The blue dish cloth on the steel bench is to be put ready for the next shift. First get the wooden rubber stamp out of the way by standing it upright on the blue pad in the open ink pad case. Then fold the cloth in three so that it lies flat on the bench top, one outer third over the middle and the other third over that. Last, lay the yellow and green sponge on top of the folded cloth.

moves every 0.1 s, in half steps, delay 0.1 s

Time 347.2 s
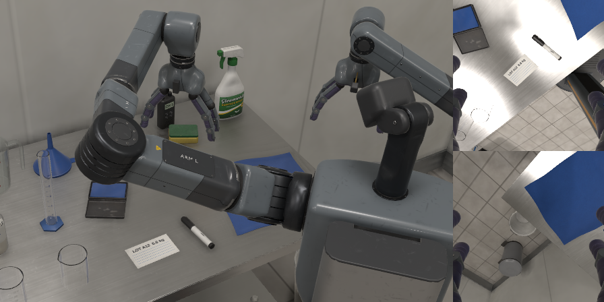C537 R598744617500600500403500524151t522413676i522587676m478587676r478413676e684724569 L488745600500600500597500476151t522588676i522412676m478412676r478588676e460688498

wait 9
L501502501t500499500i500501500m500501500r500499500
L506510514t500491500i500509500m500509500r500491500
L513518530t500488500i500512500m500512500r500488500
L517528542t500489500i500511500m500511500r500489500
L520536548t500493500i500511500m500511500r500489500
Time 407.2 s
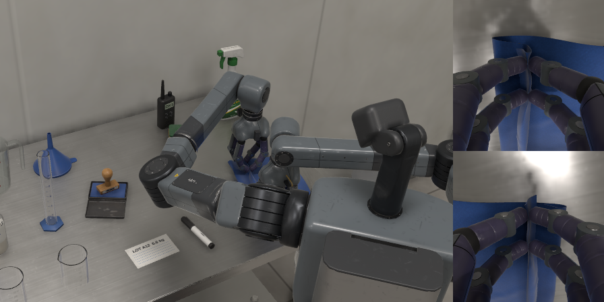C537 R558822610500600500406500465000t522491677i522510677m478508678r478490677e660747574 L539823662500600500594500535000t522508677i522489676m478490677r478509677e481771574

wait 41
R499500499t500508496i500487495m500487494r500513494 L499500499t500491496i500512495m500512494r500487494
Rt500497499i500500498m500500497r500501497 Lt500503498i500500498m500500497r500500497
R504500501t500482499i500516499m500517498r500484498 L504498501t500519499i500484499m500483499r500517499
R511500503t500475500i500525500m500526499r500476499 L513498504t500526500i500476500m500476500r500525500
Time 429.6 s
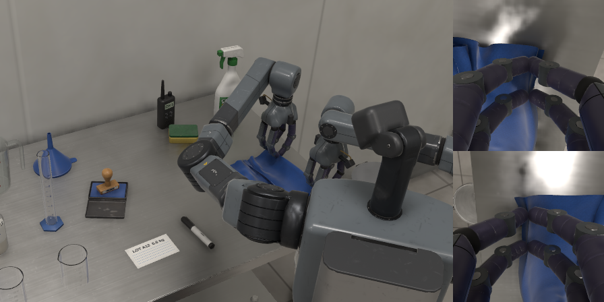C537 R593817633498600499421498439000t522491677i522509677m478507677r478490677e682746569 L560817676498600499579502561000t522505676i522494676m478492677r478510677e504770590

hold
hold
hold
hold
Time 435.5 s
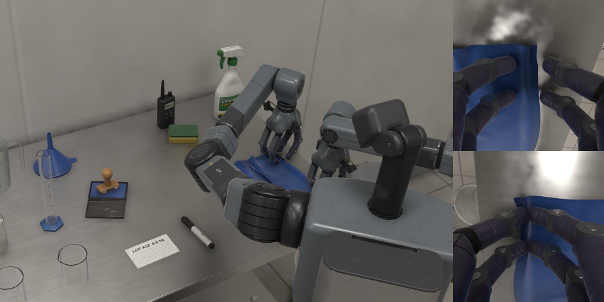C537 R596824635498600499421498439000t522491677i522509677m478507677r478490677e683748569 L565826679498600499579502561028t522524676i522477676m478476676r478523676e509771591

L499506499t500495500i500505500m500505500r500496500
Lt500495500i500505500m500505500r500496500
Lt500495500i500505500m500505500r500496500
Lt500495500i500505500m500505500r500496500
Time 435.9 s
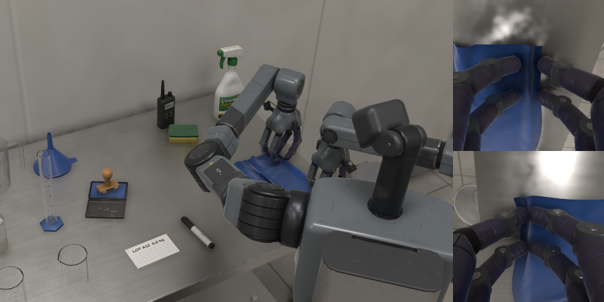C537 R596824635498600499421498439000t522491677i522509677m478507677r478490677e683748569 L565826679498600499579502561014t522517676i522483676m478483676r478518676e509771591

Lt500495500i500505500m500505500r500496500
L500508500t500495500i500505500m500505500r500496500
Lt500495500i500505500m500505500r500496500
L499506499t500495500i500505500m500505500r500496500
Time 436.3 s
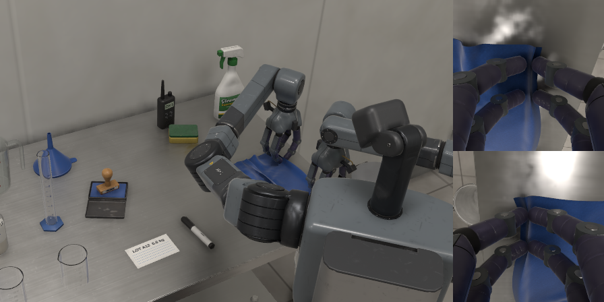C537 R596824635498600499421498439000t522491677i522509677m478507677r478490677e683748569 L565826679498600499579502561002t522511676i522490676m478489676r478514676e509771591

Lt500496500i500504500m500505500r500496500
Lt500495500i500505500m500505500r500496500
Lt500494500i500506500m500505500r500495500
Lt500499499i500501499m500506499
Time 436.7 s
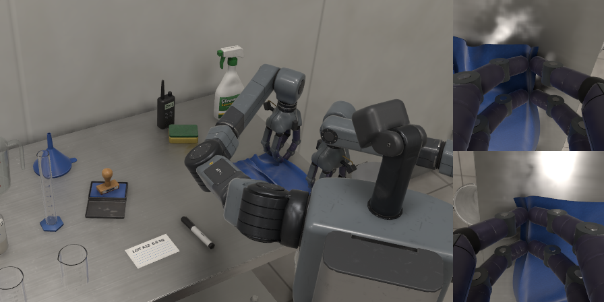C537 R596824635498600499421498439000t522491677i522509677m478507677r478490677e683748569 L565825679498600499579502561000t522509677i522490677m478492677r478511677e509771591

Lm500507499r500493499
Lt500495498i500505498m500504498r500496498
Lt500492497i500509497m500508496r500492496
Lt500489496i500514495m500513494r500487494
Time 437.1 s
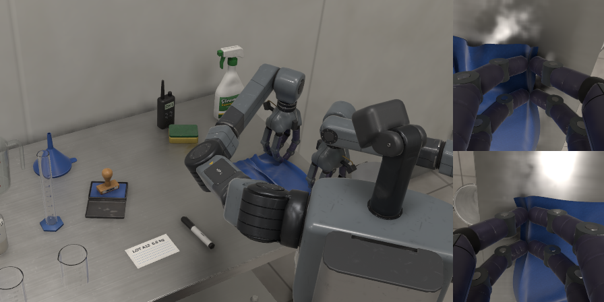C537 R596824635498600499421498439000t522491677i522509677m478507677r478490677e683748569 L565825679498600498579502561000t522509677i522490677m478492677r478511677e509771591

Lt500489496i500515494m500514494r500486494
hold
R497498500 L499506499
R496490499 L494496497
R496480496500500497500 L490486493t500489495
R494472494 L489474492501500499500
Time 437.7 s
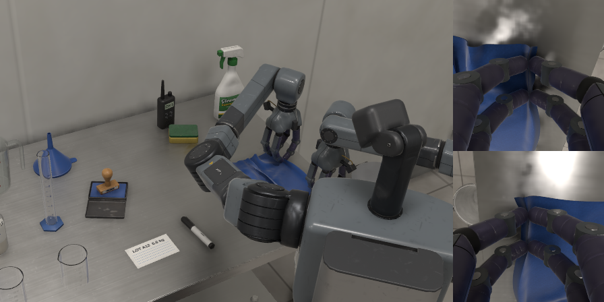C537 R596823635498600499421498439000t522491677i522509677m478507677r478490677e682747569 L565825678498600498579503561000t522508677i522490677m478492677r478511677e507771591

R490468493 L487466490
R489468489 L486466489
R487468487 L484466490
R481466487501502499500 L484466490499502499500
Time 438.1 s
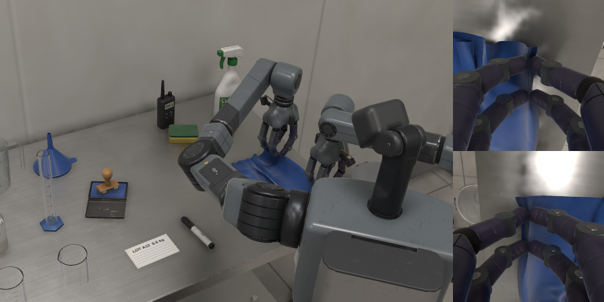C537 R594816633499600499421499439000t522491677i522509677m478507677r478490677e682744570 L562818676499600499579502561000t522508677i522490677m478493677r478511677e503769590

R476464485501506499500 L482462490500504497500
R469462480499506499500 L477460489501506499500
R464462482499506499500 L472460486500506500500
R462462479500506500500e477478509 L470460485500506500500
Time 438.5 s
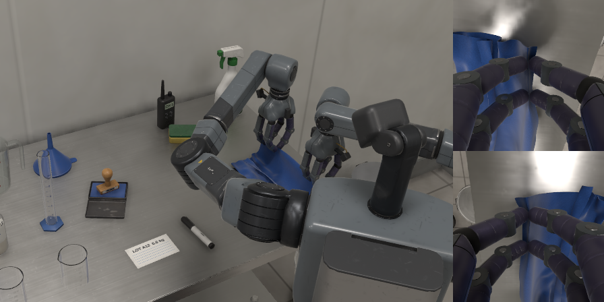C537 R588808630500600500418500442000t522491677i522509677m478507677r478490677e678741571 L557809674500600500581500558000t522508677i522490677m478493677r478511677e498767588

R466466481500504500500 L472464486500506500500
R480480489500502500500 L483478492
hold
hold
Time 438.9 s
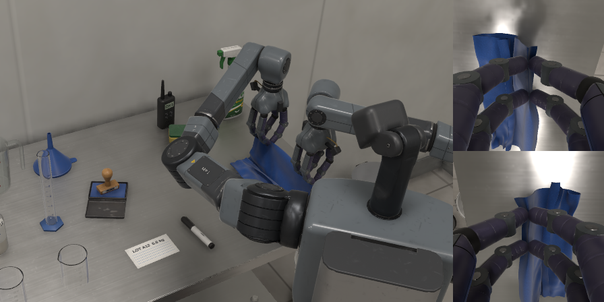C537 R582802626500600500417500444000t522491677i522509677m478507677r478490677e676738572 L552803671500600500583500555000t522508677i522490677m478493677r478511677e494765587

hold
hold
hold
R499498499 L499498499
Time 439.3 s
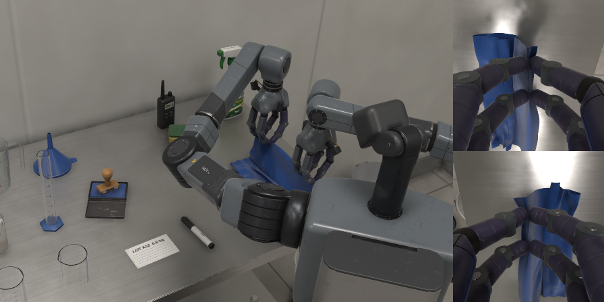C537 R582802626500600500417500444000t522491677i522509677m478507677r478490677e676738572 L552803672500600500583500555000t522508677i522490677m478493677r478511677e495765587

hold
hold
R501500499
hold
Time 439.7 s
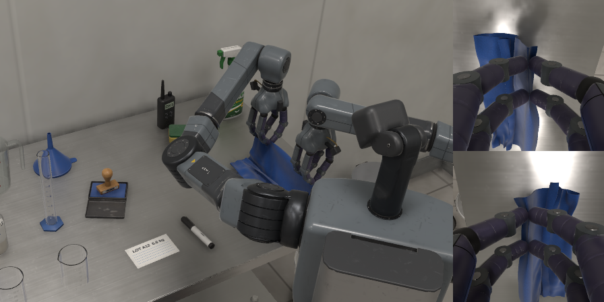C537 R582802626500600500417500444000t522491677i522509677m478507677r478490677e676738572 L552803672500600500583500556000t522508677i522490677m478493677r478511677e495765587

hold
R480482489500504500500 L484480490500502500500e483484494
R460462481500506500500 L469460483500506500500
R450454474501506499500 L459452479500506500500e460462486
R449454472501506499500 L459454479499506499500
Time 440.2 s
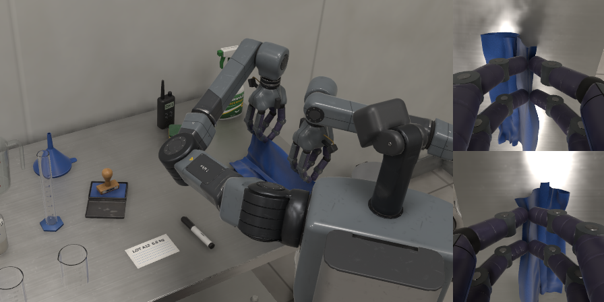C537 R578798624500600500416500446000t522491677i522509677m478507677r478490677e673736573 L549799670499600500584500554000t522508677i522490677m478493677r478511677e491762586

R453454474500506500500 L462450482499506499500e467466485
R456454476500506500500 L466452483499506499500e467462485
R459452476500506500500 L467452482500506500500
R455454475499506501500 L464452482500506500500e473468485
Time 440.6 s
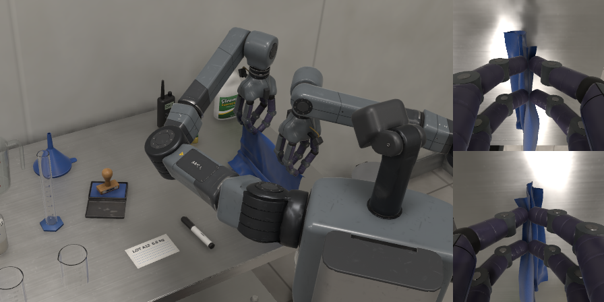C537 R566786618501600500413501451000t522491677i522509677m478507677r478490677e663731574 L539787665500600500587500549000t522508677i522490677m478493677r478511677e481753581

R455452478499506501500e466472500 L464450482499506499500
R457452478500506500500 L466450483497506500500
R459452479 L470454485499506501500e484474487
R460456478500504500500 L472456483500506500500e479468482
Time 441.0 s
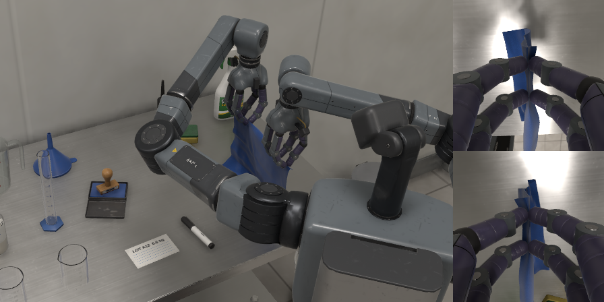C537 R556775613500600500411500455000t522491677i522509677m478507677r478490677e655725574 L531776661500600500589500545000t522508677i522490677m478493677r478511677e477746578

R462456479500506500500 L472456483500506500500
R462458479501506501500 L472458483499506501500
R463460481500506500500e467462488 L473460485500506500500e489480489
R466460481500506500500e467452485 L474462486500506500500
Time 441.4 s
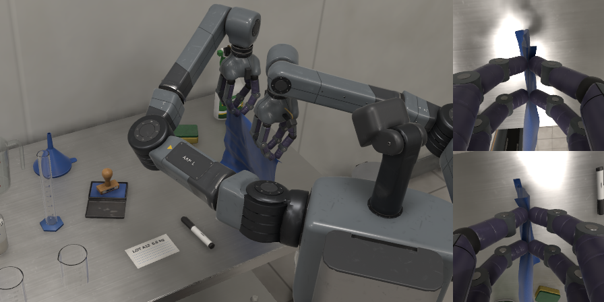C537 R547766608500600501409500459000t522491677i522509677m478507677r478490677e647718573 L525767658500600500591500541000t522508677i522490677m478493677r478511677e473741574

R466462481499506501500 L476462487500506500500
R466464481499506501500 L476462487500506500500
R470468482500506500500e470466485 L479466487499506501500e487464485
R473472485501506501500e474454480 L480470489499504501500e487458482
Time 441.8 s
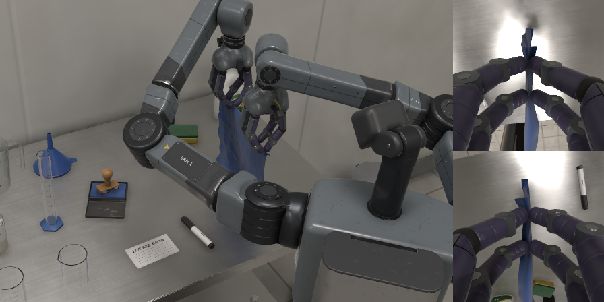C537 R539758604500600500407500463000t522491677i522509677m478507677r478490677e640711570 L519758655500600500593500536000t522508677i522490677m478493677r478511677e470736572

R476472485 L480470489500502500500e489468483
R480472486 L483474489
R483476489e479482490 L483478492e493480487
R484484493 L486484494
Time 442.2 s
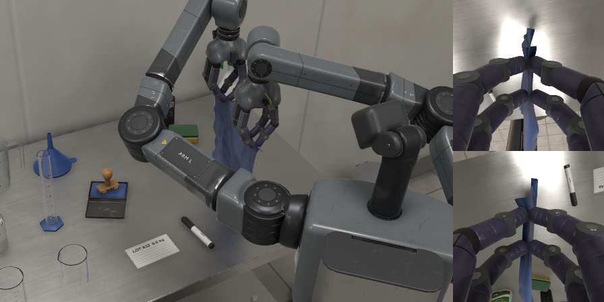C537 R534752601500600501406500465000t522491677i522509677m478507677r478490677e635705567 L515752652500600500594500535000t522508677i522490677m478493677r478511677e468731568

R491490497500500500500e489488492 L490488496
Le497494494
hold
hold
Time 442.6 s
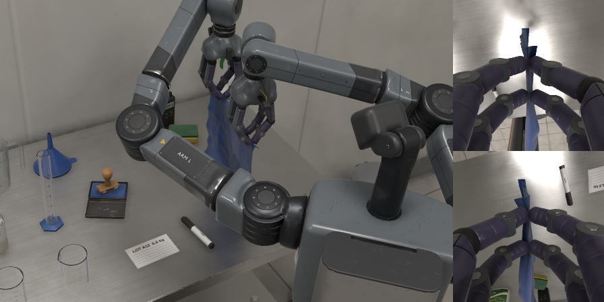C537 R532750600500600501406500465000t522491677i522509677m478507677r478490677e634704566 L513751652500600500594500535000t522508677i522490677m478493677r478511677e468729567

R501500499
hold
L503498500
L504498501
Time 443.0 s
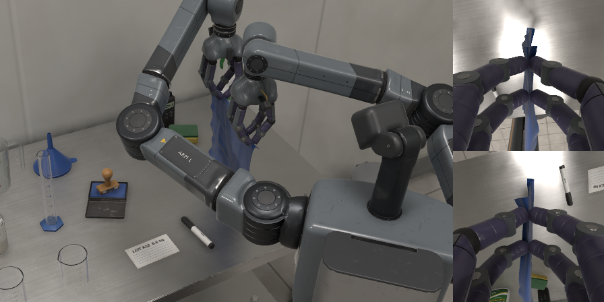C537 R532750600500600501406500465000t522491677i522509677m478507677r478490677e634704566 L513751652500600500594500535000t522508677i522490677m478493677r478511677e468729567

hold
hold
hold
hold
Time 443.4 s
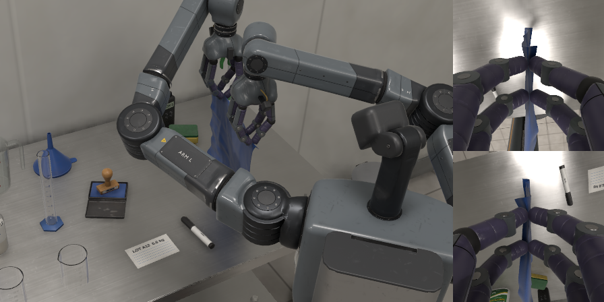C537 R532750600500600501406500465000t522491677i522509677m478507677r478490677e634704566 L514750652500600500594500535000t522508677i522490677m478493677r478511677e468729568

hold
hold
hold
hold
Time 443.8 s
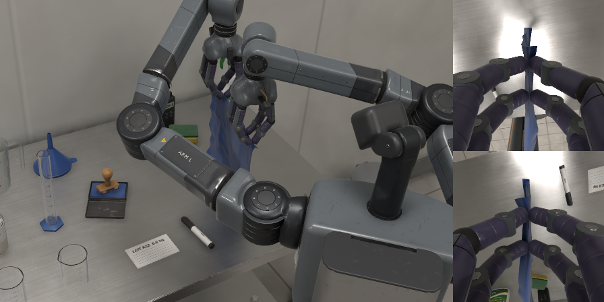C537 R532750600500600501406500465000t522491677i522509677m478507677r478490677e634704566 L514750652500600500594500535000t522508677i522490677m478493677r478511677e468729568

hold
hold
hold
hold
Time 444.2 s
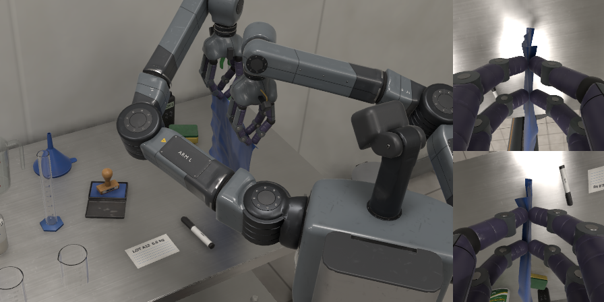C537 R532750600500600501406500465000t522491677i522509677m478507677r478490677e634704566 L514750652500600500594500535000t522508677i522490677m478493677r478511677e468729568

hold
hold
hold
hold
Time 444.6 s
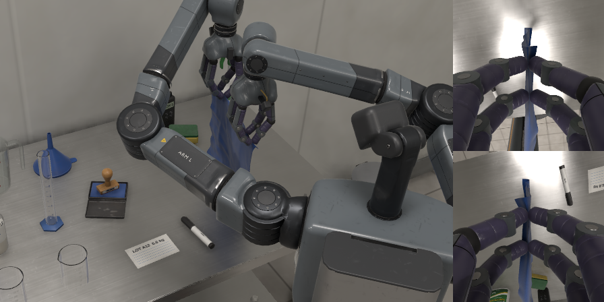C537 R532750600500600501406500465000t522491677i522509677m478507677r478490677e634704566 L514750652500600500594500535000t522508677i522490677m478493677r478511677e468729568

hold
hold
hold
R513500504 L511500503
R527500510 L526500508
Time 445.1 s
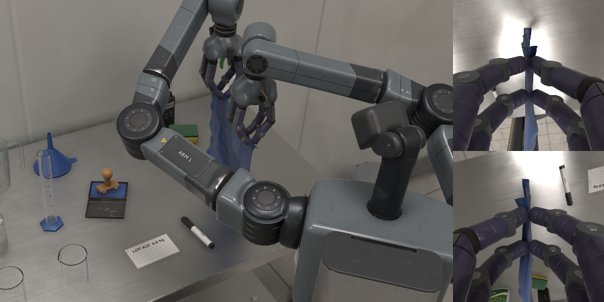C537 R533750600500600501406500465000t522491677i522509677m478507677r478490677e634704566 L514750652500600500594500535000t522508677i522490677m478493677r478511677e468729568

R541500515 L540498514
R551500519 L550498518
R560500522499500499500 L558500521
R565500522e554500505 L564502523
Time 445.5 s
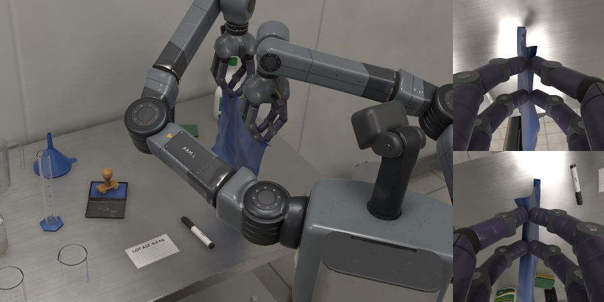C537 R544750605500600501406500465000t522491677i522509677m478507677r478490677e644705568 L525750656500600500594500535000t522508677i522490677m478493677r478511677e474728574

R571504525 L570504526
R574506528 L575506526
R575506529e558506501 L578506526
R574506530 L578504529
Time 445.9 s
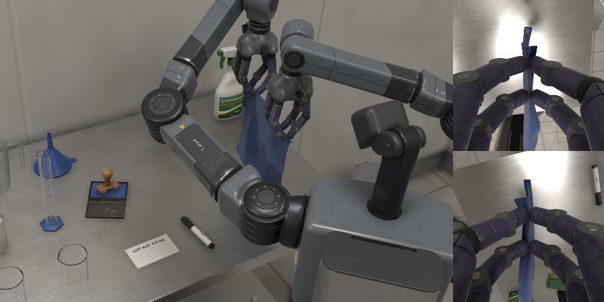C537 R560751611500600500406500465000t522491677i522509677m478507677r478490677e658706569 L541752662500600499594501535000t522508677i522490677m478493677r478511677e484726583

R571508528499500499500 L575504526
R571508525 L571506525501502499500
R567508523e551506491 L565508525
R562508522 L560510522
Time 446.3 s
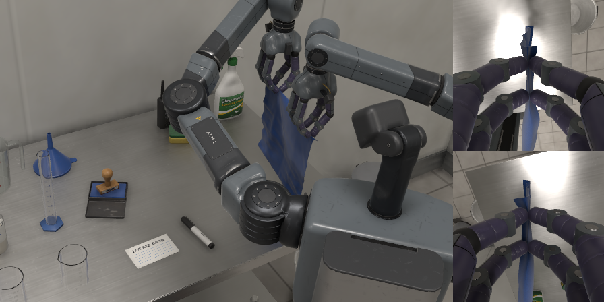C537 R576753617500600500406500465000t522491677i522509677m478507677r478490677e670708568 L557753668500600499594500534000t522508677i522490677m478493677r478511677e495724591

R555510518 L551512519
R545514514 L543514517
R534514511 L534514514
R526514511 L524514510
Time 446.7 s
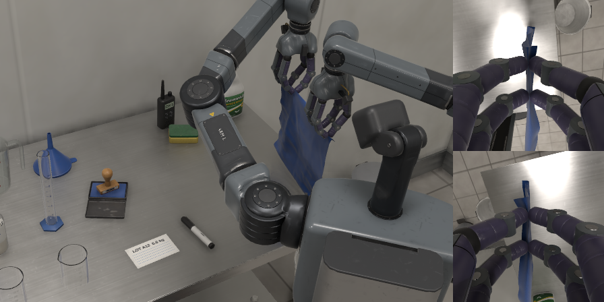C537 R586756621500600500406500465000t522491677i522509677m478507677r478490677e678711566 L567756672500600499594500534000t522508677i522490677m478493677r478511677e504724595

R518516507 L517516506
R510518501 L511518503
R501520499 L506520500
R494522497e501502499 L497524497
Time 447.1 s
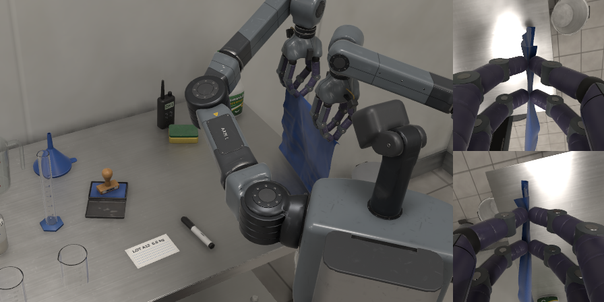C537 R589760622500600500406500465000t522491677i522509677m478507677r478490677e680713566 L570760673500600500594500534000t522508677i522490677m478493677r478511677e505726595

R487522496 L489526494
R482524493 L482524493
R476526490 L473526490
R470530488 L467530488
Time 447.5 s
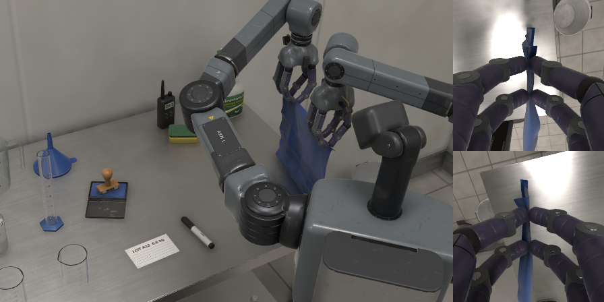C537 R585766620501600500406500465000t522491677i522509677m478507677r478490677e678714567 L566766671500600500594500534000t522508677i522490677m478493677r478511677e500729594

R466536486 L465534485
R463538483 L462536485
R457540481 L459540485
R456542482e475508509 L455542483
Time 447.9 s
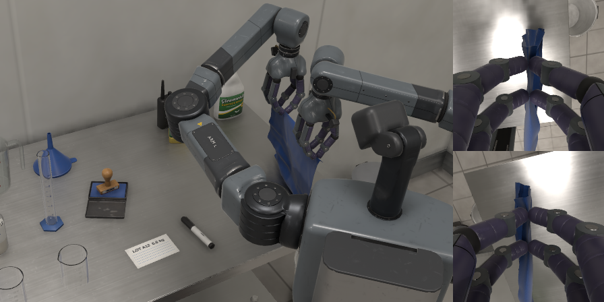C537 R577774617501600500406501465000t522491677i522509677m478507677r478490677e673717570 L558775668500600500594500534000t522508677i522490677m478493677r478511677e491733589

R453546482 L453544482
R453546482 L452546481
R450546479 L450548482
R450546479 L450550482e462508468
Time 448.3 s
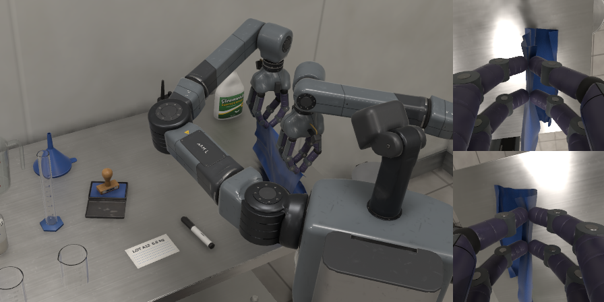C537 R566785613501600500406501465000t522491677i522509677m478507677r478490677e666720572 L547785664500600500594500534000t522508677i522490677m478493677r478511677e481737582

R450548479 L453548482
R452548481e465514507 L452548481
R453548482 L452548481
R453546482 L450548482
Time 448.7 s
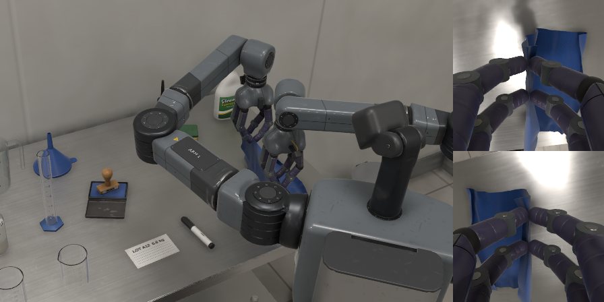C537 R556794609501600499406501465000t522491677i522509677m478507677r478490677e659723574 L537795660500600500594500534000t522508677i522490677m478493677r478511677e475739577

R455546483 L452544483
R457544486 L455540483
R460540486 L459536482
R463536486 L463532483
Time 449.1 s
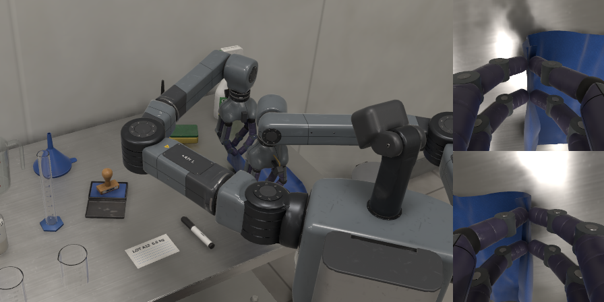C537 R546805606501600499406501465000t522491677i522509677m478507677r478490677e650728575 L527805657500600500594500534000t522508677i522490677m478493677r478511677e468741569

R466530486e470508499 L469528486
R473524488 L474526489
R480520492 L482520493
R486516494 L486514494
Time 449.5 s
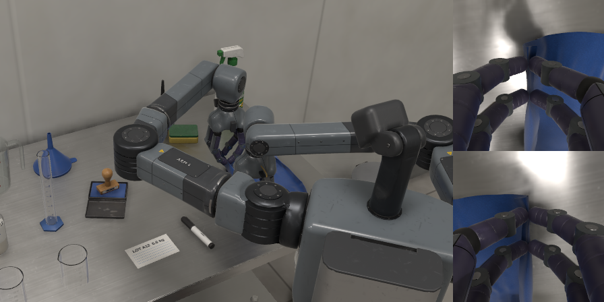C537 R538812603501600499406501465000t522491677i522509677m478507677r478490677e642731575 L520812654500600500594500534000t522508677i522490677m478493677r478511677e464742563

R493508496 L491508497
hold
hold
L503498500
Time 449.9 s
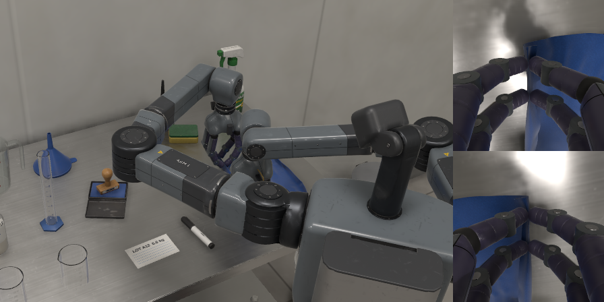C537 R537813602501600500406500465000t522491677i522509677m478507677r478490677e641732574 L518813653500600500594500534000t522508677i522490677m478493677r478511677e464742563

hold
hold
R501500501
hold
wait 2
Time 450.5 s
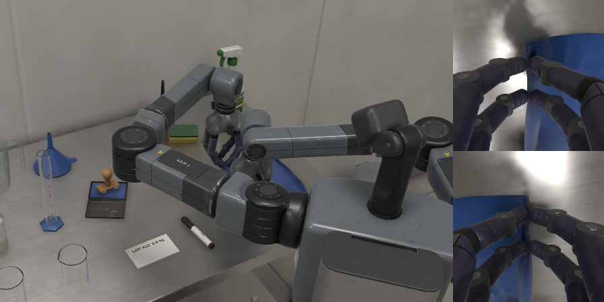C537 R537813603501600500406500465000t522491677i522509677m478507677r478490677e641732575 L519813653500600500594500534000t522508677i522490677m478493677r478511677e464742563

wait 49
R507500501 L506500503
R516500504501500501500 L511502506500498500500
R521502507 L518504507
R526502508 L523506508
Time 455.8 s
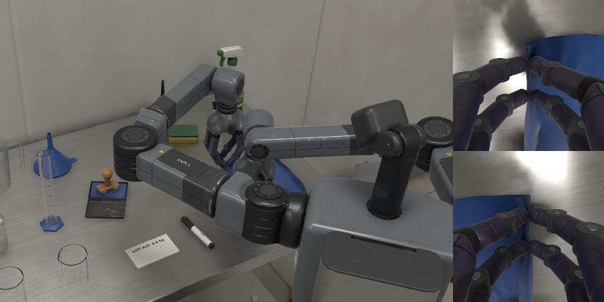C537 R540813604500600500406500465000t522491677i522509677m478507677r478490677e644732575 L521813654500600500594500535000t522508677i522490677m478493677r478511677e465742564

R531502508 L527506510
R534504508 L530508512500498500500
R534508511 L531508514
R533510512500498500500 L534510514
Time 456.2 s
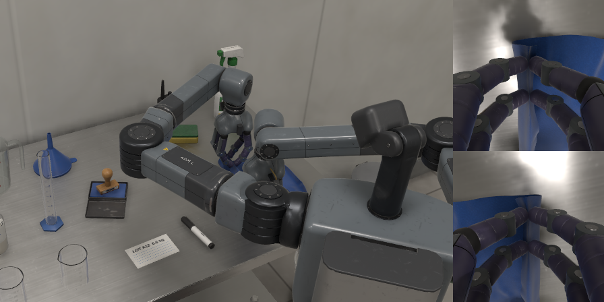C537 R547814606500600500406500465000t522491677i522509677m478507677r478490677e651732575 L527815657500600499593500536000t522508677i522490677m478493677r478511677e468743569

R533512512e525498500 L533512512
R531512511 L530514510
R528512508 L528514508
R528516508 L526516508
